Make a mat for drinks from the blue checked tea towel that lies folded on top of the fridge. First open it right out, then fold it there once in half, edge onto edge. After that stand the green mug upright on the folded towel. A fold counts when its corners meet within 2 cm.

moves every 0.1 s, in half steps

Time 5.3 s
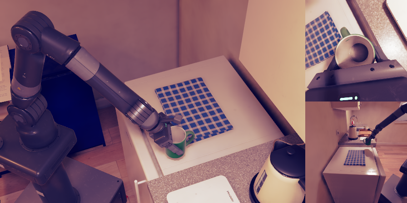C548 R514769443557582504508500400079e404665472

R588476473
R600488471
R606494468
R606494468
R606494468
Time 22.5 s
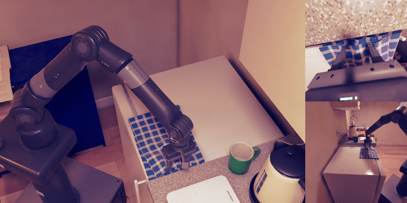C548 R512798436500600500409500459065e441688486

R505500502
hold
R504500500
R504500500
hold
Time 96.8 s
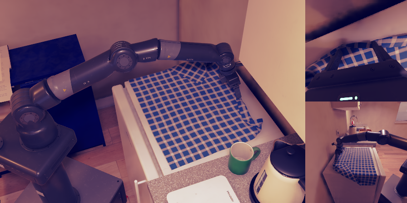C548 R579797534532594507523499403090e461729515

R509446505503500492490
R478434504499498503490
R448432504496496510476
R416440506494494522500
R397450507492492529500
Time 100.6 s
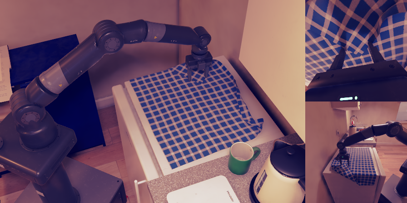C548 R539798555500600500597500524068e450709521

R500504500
R500504500
R500504500
R500504500
R497504499
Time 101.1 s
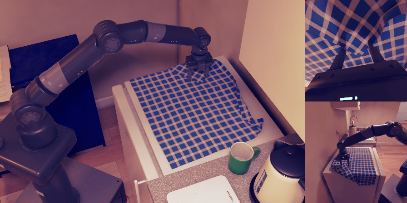C548 R539799555500600500597500524068e450710521

R500500500
hold
R500500500
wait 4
R498500501500500500490
hold
hold
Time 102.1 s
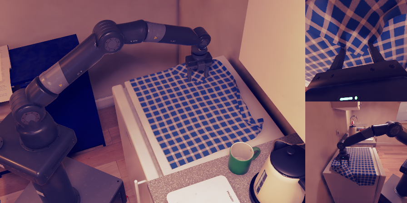C548 R539799555500600500597500524068e450709521

R499500498
R499500498500500500497
hold
hold
hold
R500500500500500500490
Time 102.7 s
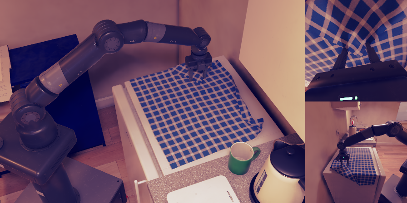C548 R539799555500600500597500524055e449709521

hold
hold
hold
R500500500500500500490
hold
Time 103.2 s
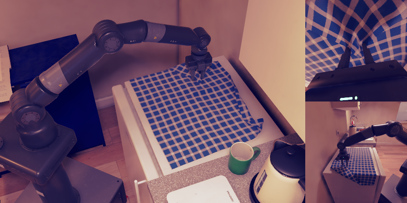C548 R539799555500600500597500524035e449709521

R500500500500500500497
hold
hold
hold
R500500500501500502490
hold
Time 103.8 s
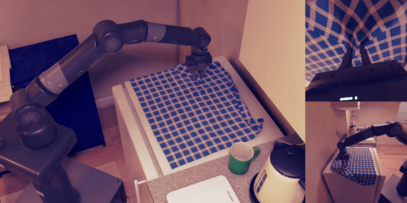C548 R539799555500600500597500524023e450709521

R500500500500500500500
R500500500500500500497
hold
hold
R500500500500500500490
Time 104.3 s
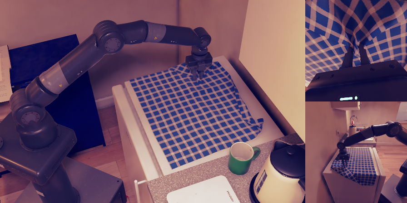C548 R539799555500600501597500524016e450709521

hold
hold
hold
R500500500500500500495
R500500500500500500495
hold
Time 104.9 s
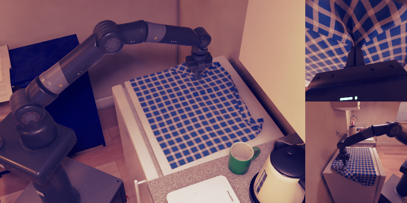C548 R539799555500600501597500524004e450710521

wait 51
R502482510499504498500
R504466520499506498500
R505452528500508500500
R507452527500508500500
R507454527500508500500
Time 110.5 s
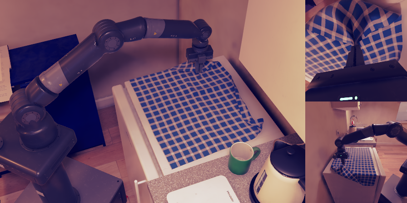C548 R540790560500600500598500519004e449710523

R504462522500508500500
R503478512
hold
hold
hold
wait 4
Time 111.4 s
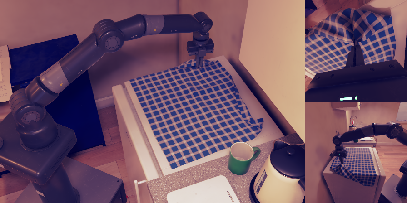C548 R541785563500600500599500516004e449711524

R509484522502510495500
R516466545506518489500
R521454563509524486500
R524454566513526484500
R524464572515528483500
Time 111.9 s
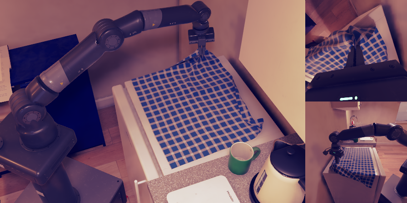C548 R545776576511599507599489497004e448713529

R526476571515530483500
R527498573519530482500
R528514575520530481500
R528528575523530482500
R529538572524530484500
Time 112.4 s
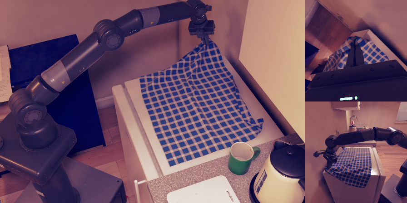C548 R552778595529594518592478468004e447718536

R527546562525530486500
R524556555522528489500
R522560543520526492500
R518562534519524494500
R514552525516518496500
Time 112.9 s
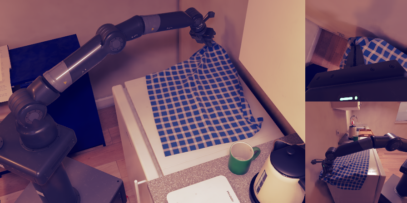C548 R558791607540588526581479445004e448727541

R510540520512514497500
R506520510
R501506504
hold
hold
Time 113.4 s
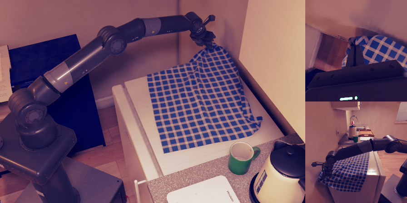C548 R559797609543586528577481439004e448731543

hold
hold
hold
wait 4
R501498502500500500531
R501498502502500499500
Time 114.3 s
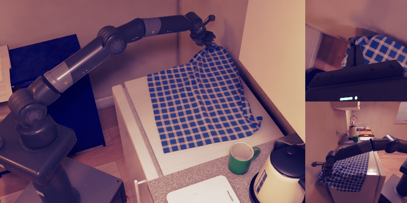C548 R559797609543586528577481439004e448731543

R503498507503500497500
R506500515506500493500
R506500521505500491500
R506500519505500491500
R506498519508500493500
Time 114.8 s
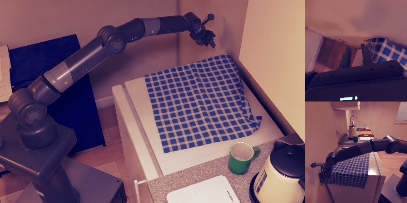C548 R560796613547583530576480438031e448731544

R503494518508502493515
R494470513506504498500
R483440505505508507540
R470422478501514514540
R457426451496520523500
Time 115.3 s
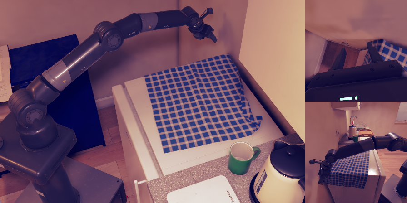C548 R559788615549581533573483434063e445724544

R445436416488522530500
R438450393484522536500
R435458382483522539500
R434460378481524540500
R432460379480524540500
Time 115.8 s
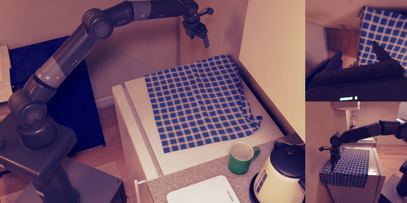C548 R544774591528595516562495422090e438704536

R430460379481522540510
R434470378484520535500
R438484378487518527500e471448464
R439504380491514516500
R441518379497510508500
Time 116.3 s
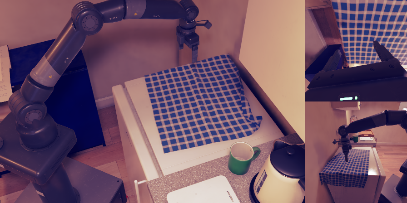C548 R525768558502600501547500412100e431690526

R443526379499508503500
R445530380499508503500
R445530380499506503500
R446528382498506501500
R444528382500508500500
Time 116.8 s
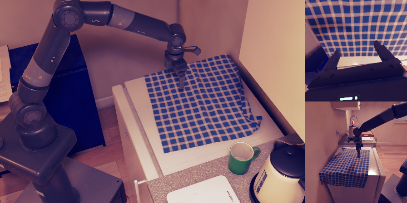C548 R512775529500600500542500409100e420676513

R444528382500508500500
R447528383500508500500
R450526391498506501500
R456524401499506503500
R462520416501506502500
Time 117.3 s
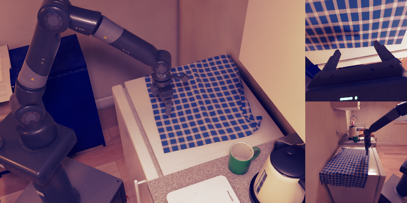C548 R498783498500600500535500406100e413670502

R470516436500504500500
R477512453
R488506475498502501500
R496500489
hold
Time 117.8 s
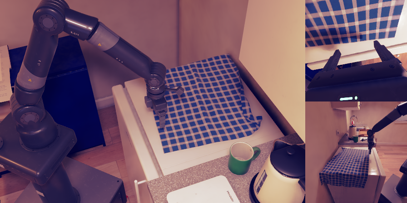C548 R493785487500600500533500406100e412668498

R500500500
R504500499
R521504483500506500500
R542508464500512500500
R558514447500516500500
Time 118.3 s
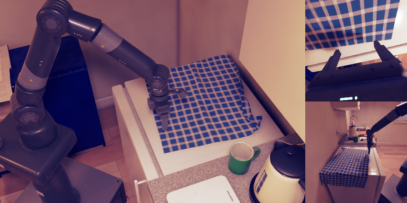C548 R497786483500600500529500404100e416670498

R563520442500516500500
R551534456500512500500
R530544473500508500500
R513546488
R505540496
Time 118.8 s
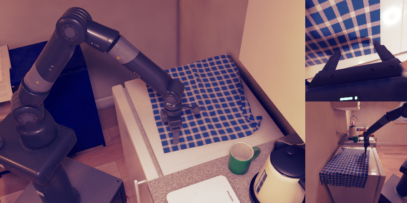C548 R507795474499600500519500402100e429679496

R500524500
hold
hold
hold
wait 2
R500504500
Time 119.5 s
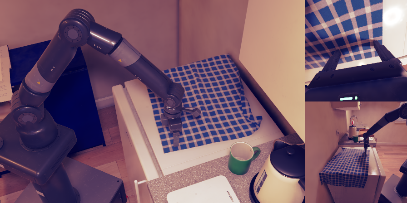C548 R507798474500600500520500402100e430680496

R500506500
R500510500502502499500
R500508500
R500500500500500500500
hold
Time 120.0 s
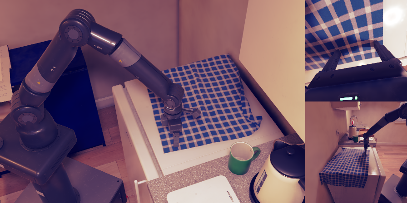C548 R508799474500600500519500402100e431680496

hold
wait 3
R498502501
R495504498500498500500
R489504483500496500500
R480504467500494500500
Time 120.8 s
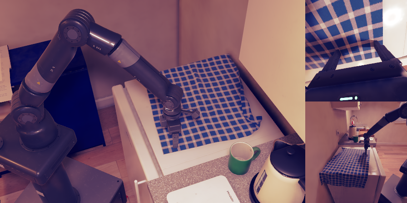C548 R506799472500600500521500402100e430680496

R476504456500492500500
R475504454501492502500
R477504453501492502500
R478504455500492500500
R476504456500494500500
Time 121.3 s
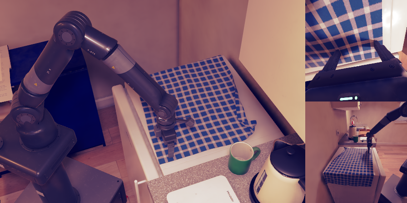C548 R500799460501600500528500404100e428677490

R476504456501494502500
R475504454501492502500
R476504456501492502500
R477504458500494500500
R481498464500494500500
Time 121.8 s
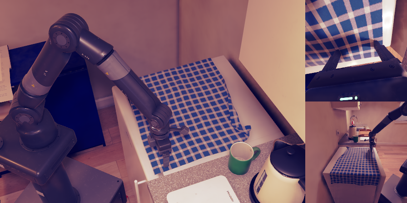C548 R495799449501600500533499406100e426676484

R488472477
R501442493501500502490
R523428510501502502460
R548436522500504500500
R575450532500506500500
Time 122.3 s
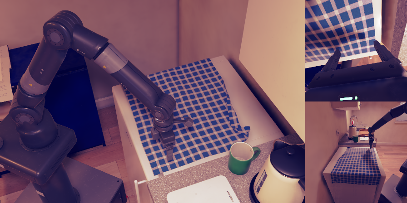C548 R500785450500600500533500405098e422673485

R592464541500510500500
R600472544500510500500
R600474544500510500500
R602482541500510500500
R605490542499508498500
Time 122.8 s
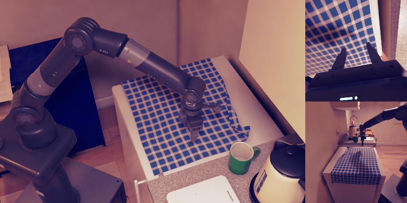C548 R526779461499600500524500403060e435683489

R604500540499508498500
R604506538499508498500
R595510533502508499500
R585508529502508499500
R567506523
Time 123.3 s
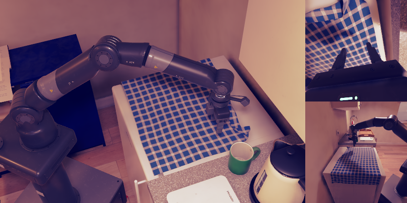C548 R551780470499600500517500402060e453703490

R550504517499504498500
R527502509
R510500503
hold
hold
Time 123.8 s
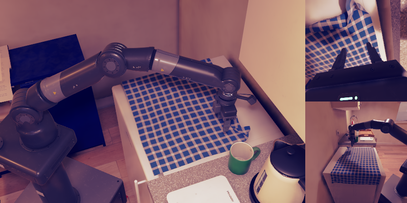C548 R556780472500600500516500401060e457710489

R500500500
R503504501500500500505
R514524507500498500500
R524548512500496500500
R527564515500494500500
R523564514500496500497
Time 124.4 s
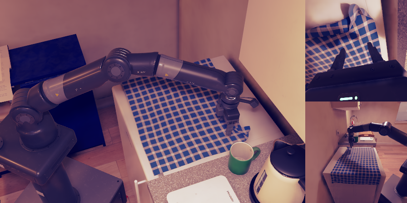C548 R560788474500600500518500402065e461718489

R514556509
R506544504
R502524499
R500508500
hold
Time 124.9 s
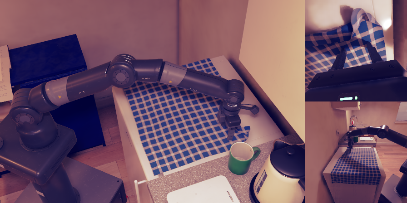C548 R562798475500600500519500402062e464723489

hold
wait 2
R500500500500498500500
R500502500
R500504500
R498506501
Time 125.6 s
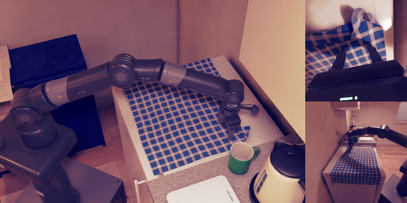C548 R562798475500600500520500402062e464723489

hold
R500504500
R500506500
R500500500
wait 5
R500498500
R504498499499502498500
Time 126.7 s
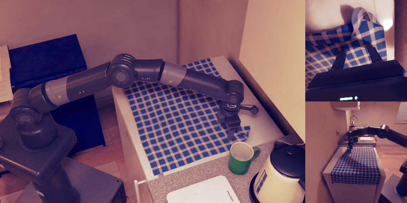C548 R562799475500600500520500402062e464723490

R519498503501510491500
R535496507500516485500
R545496510501520482500
R549496509501520480500
R548498507501516480500
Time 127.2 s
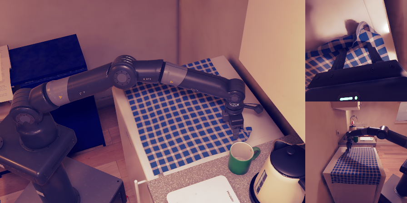C548 R570798477512599500506499400062e465725490

R547498509500512478500
R547498509502508478500
R548496511502506478500
R548496507501504476500
R549498509499502475500
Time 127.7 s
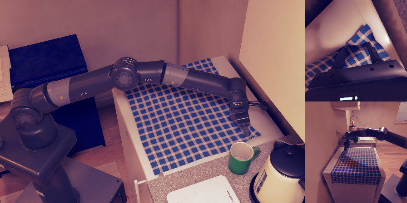C548 R583797479531595499499500400062e466728491

R548496507499500475500
R549496509500500474500
R546494507500500474500
R542490507501500476500
R526466507500500483500
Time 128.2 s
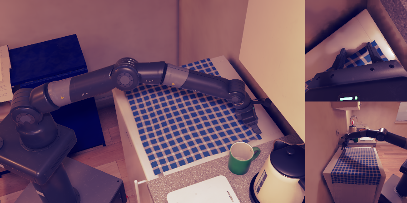C548 R595796481551586499498500400062e466730492

R507440508501500491504
R477426524501504504500
R447430539502508516500
R419436556504512526500
R403444558504514533500
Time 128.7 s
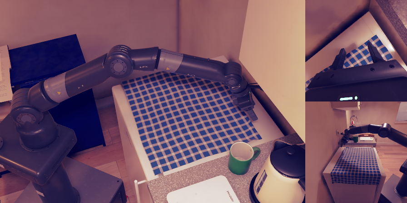C548 R586780489546589498493501400066e460717498

R395450566503516535500
R393450566504516537500
R397450565504516537500
R401452559505514535500
R414458554504512531500
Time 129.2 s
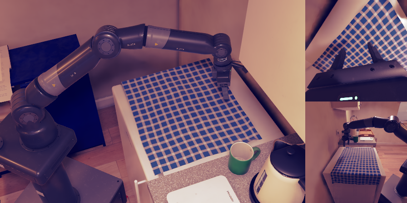C548 R560767505517598498480502402066e450703508

R425462545502510527500
R443472536503508523500
R457478526502508516500
R475488514
hold
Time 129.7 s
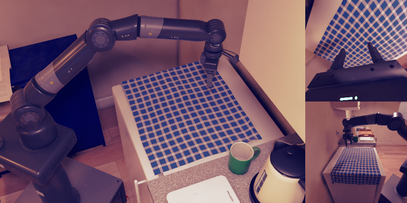C548 R547760513502600500473500404066e446698511

R498500501501500502500
hold
R500502496500502500534
R497514471497512499500
R494526442495526498500
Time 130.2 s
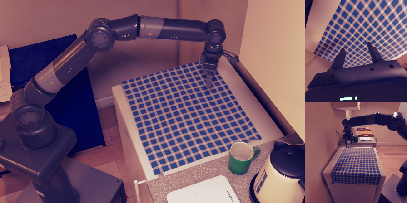C548 R547761512501600499469500405066e446698510

R489540414493542494500e487484499
R486548396493550492500
R486550385492554490500
R487552380490556491500
R486554383490556491500
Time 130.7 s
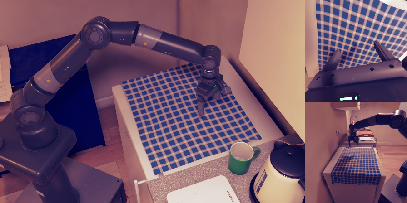C548 R544773485505599491432497427100e444695508

R484554384490556491500
R485552387490552491500
R488552399491548493500
R491556428493534494500
R494562457496520495500
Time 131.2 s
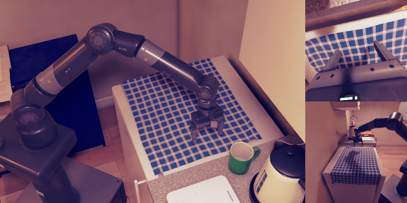C548 R540786460506598482408498461100e448700506

R497556482
R498546494
R499526503500500500500
hold
hold
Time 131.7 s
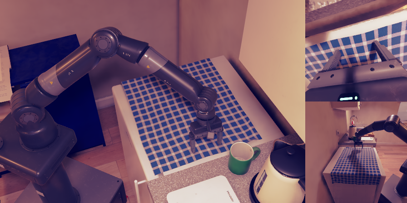C548 R540798456506598481406499467100e451703506

hold
R500500500
R502502499
R502506499497502499500
R500508500
R498508501500500500500
